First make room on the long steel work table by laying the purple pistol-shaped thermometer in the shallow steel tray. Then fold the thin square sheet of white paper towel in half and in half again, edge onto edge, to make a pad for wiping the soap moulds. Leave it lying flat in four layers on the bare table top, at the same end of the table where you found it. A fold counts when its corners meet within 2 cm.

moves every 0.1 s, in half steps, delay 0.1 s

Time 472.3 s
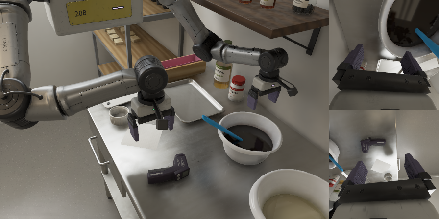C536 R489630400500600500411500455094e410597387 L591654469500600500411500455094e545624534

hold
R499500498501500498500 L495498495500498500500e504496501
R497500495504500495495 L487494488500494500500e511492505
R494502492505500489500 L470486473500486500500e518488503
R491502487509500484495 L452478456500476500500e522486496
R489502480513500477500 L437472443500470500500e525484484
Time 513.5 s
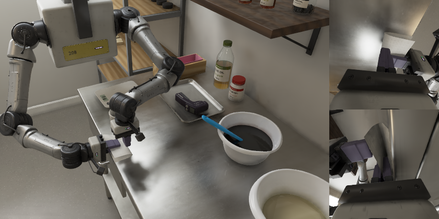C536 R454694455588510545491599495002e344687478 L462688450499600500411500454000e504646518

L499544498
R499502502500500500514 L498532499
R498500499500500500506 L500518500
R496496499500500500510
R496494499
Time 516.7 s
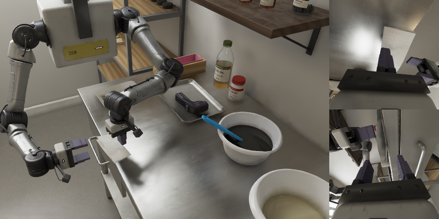C536 R424694448589504546496600498060e332695491 L457690453500600500419500441000e504649519

R502500501501500498506 L499532498
R509500507 L497518497500502500500
R520500512 L491506493500506500500
R531500517 L482506489500512500500
R538500521 L471504486500518500500
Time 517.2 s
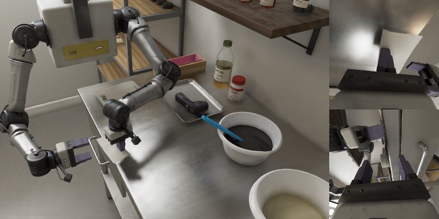C536 R426694449589503546497600498066e334696492 L455697452500600500418500442000e501652519

R541500524 L467504483500520500500
R542500522 L469504483500520500500
R534500518 L477504487500516500500
R525500513500500500482 L486504492500510500500
R512504508 L492504498
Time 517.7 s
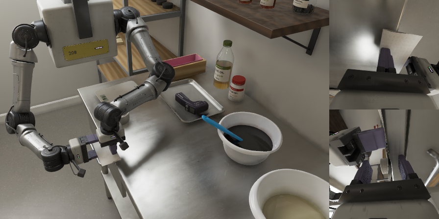C536 R437694455589503546497600498066e340698493 L448697447500600500410500457000e495651514

R503506503500500500466 L496504501500502500500
R500508500
R498508499500500500460
R498508501499500502465
R499506502499500502460
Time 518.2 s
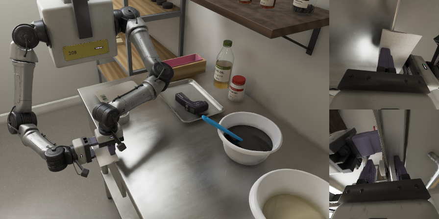C536 R439695456589503546497600498042e341698494 L447697447500600500409500459000e494651514

R500506500500500500467
R500506500
hold
R499502502
hold
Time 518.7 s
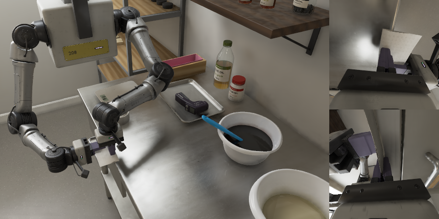C536 R439697456589504546497600498002e341698494 L447697447500600500409500459000e494651514

hold
L501492502500498500500
L505478504
R500500500 L515456504500496500500e521474500
L526440505
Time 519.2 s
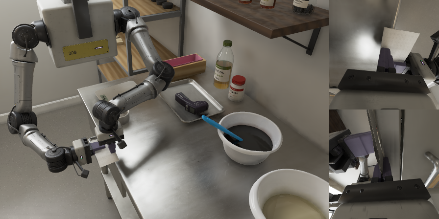C536 R438697456589504546497600498002e341698494 L448694448500600500409500458000e495650514

L530452511500516500500
R500498500502500501500 L531474515500538500500
R499494502507500504500 L533488517502548501500
R500484500512500508500 L536492518502552501500
R501466498525500513500 L538492519500552500500
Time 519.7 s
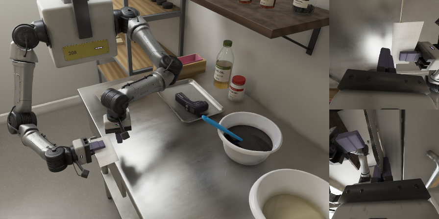C536 R438696456589504546495600502002e341698494 L456684451500600500401500483000e503644516

R501450496538502519500 L539492517500550500500
R505446497547502524500 L536494518500550500500
R507448496551502527500 L536494518500550500500
R512456495553502527500 L538494519500550500500e533482522
R515466498553502527500 L539494517500550500500
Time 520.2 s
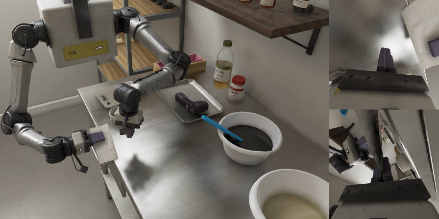C536 R440683455589504546475588540002e338694488 L467682456500600500405500532000e513642522

R516470496553502527500 L538492519500550500500
R516470496555502528500 L538494521502550501500
R518468497555502528500 L538494519502550501500
R519470497553502527500 L536492518500550500500
R519474497553502527500 L534492518500546500500
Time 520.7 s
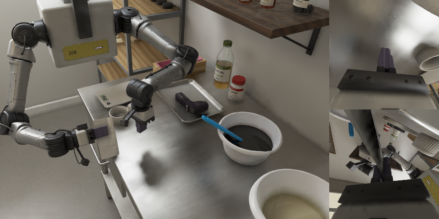C536 R444674454589504546458548577002e339689481 L477681461500600500431500572000e521638529

R519478497553504527500 L531494515500540500500
R520486495553504527500 L522496510500530500500
R520494495553502527500 L513498506500518500500
R520502495555502528500 L505500504
R522506496553502527500
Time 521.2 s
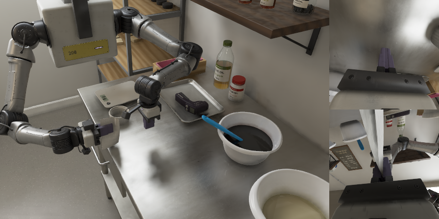C536 R450670453589503546454494589002e341685475 L483679464500600500454500589000e526636534

R522506496549502526500 L500500500500500500500
R519506497544502523500
R513504497531502517500
R507502498518500509500
R502502499509500505500
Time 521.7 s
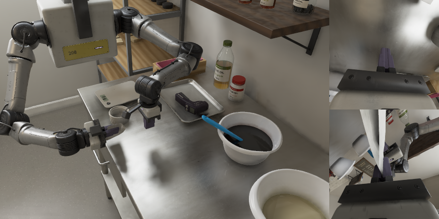C536 R455671452589503546461452579002e344682472 L484679465500600500454500589000e526636534

hold
hold
hold
R504508493
R511520484
R518532474496500499500
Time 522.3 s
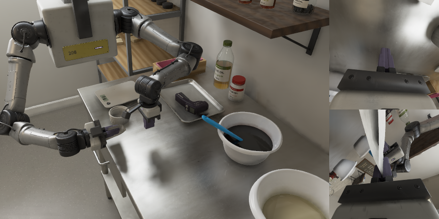C536 R455672452589503546462450578002e345682472 L483679465500600500454500589000e526636534

R522540467491500495500
R519546470484500491500
R517548478475500487500
R511544491466500482500
R504540499460498480500
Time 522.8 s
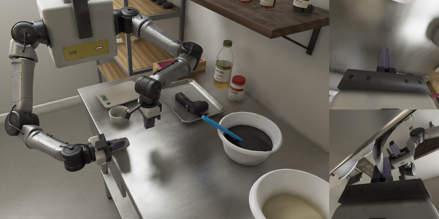C536 R460683444589503546458462583002e355683473 L483679464500600500454500589000e526636534

R500532506456498479500
R498520508455498477500
R495510509455498477500
R495504509456498477500
R495500509456498477500
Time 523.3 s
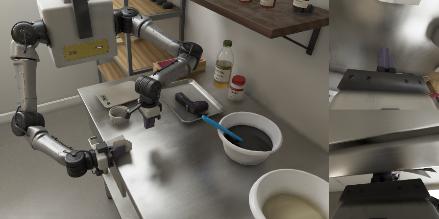C536 R460690446589503546454508588002e357687477 L484679465500600500454500589000e526636534

R495500511456498477500
R495502511455498477500
R495502509455498475500
R498502508457498476500
R498502508456498477500
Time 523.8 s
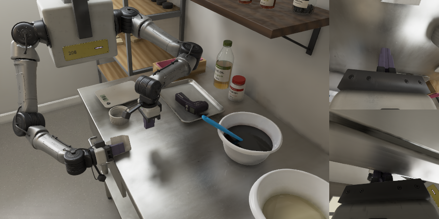C536 R459691448589503546459553574002e356689480 L483679465500600500454500589000e526636534

R496502507455498477500
R496504507455498477500 L498502499
R498506506456498479500 L493504494
R499506504456498479500 L483506485
R499508504454498479500 L469512471
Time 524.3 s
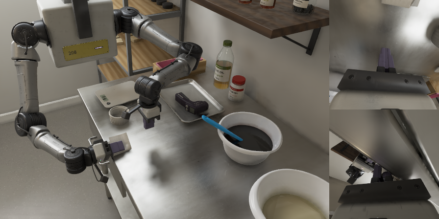C536 R458691450589504546473586543002e356691483 L483680464500600500454500589000e526636534

R499510504453498481500 L455518460
R499510504457498484500 L448522454
R499510502462498487500 L450520455e452500456
R500508500474498491500 L464514467e464498467
R500506500483498493500 L479508480
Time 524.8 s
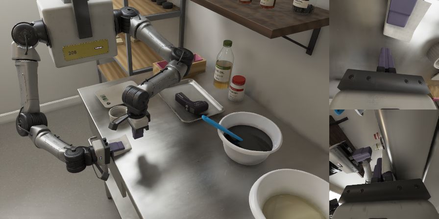C536 R458693451589508546489599504002e356693484 L471684454500600500454499589000e515638523

L491506493
L496502499
hold
hold
R499502502507500504500 L509498505
R500500500516502509500 L520498510
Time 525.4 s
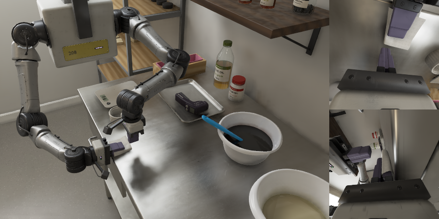C536 R458693451588508546493600496002e357693484 L468686451500600500454500589000e512638520

R500496500532502513500 L535496516
R501492498547502519500 L540494520
R501490498554504521500 L537496517
R501488496558504522500 L524496511
R500488494560502525500e503496497 L511498505
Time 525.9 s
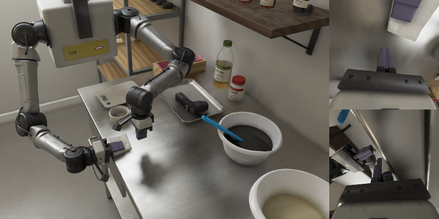C536 R458692451589505546480594528002e356692483 L477684455500600500454500589000e518638526

R499488489560502525500
R501490488558502522500
R501494488558500522500
R499494487558498524500
R500494485558498524500
